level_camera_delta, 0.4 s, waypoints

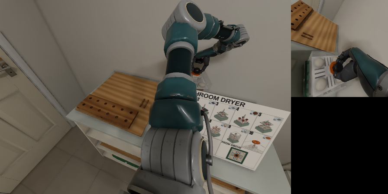R 301 357 580, 0 100 0, -75 0 66, 30, tips 15 23 125, 24 67 126, 6 69 126, -10 40 66, -21 39 59. Base. Head -68 45. Camera 614, 0 71 70, 100 0 0

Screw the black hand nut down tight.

R500501500499594500483t501516496i499493498m500493497r500500497l501500497 B500500500
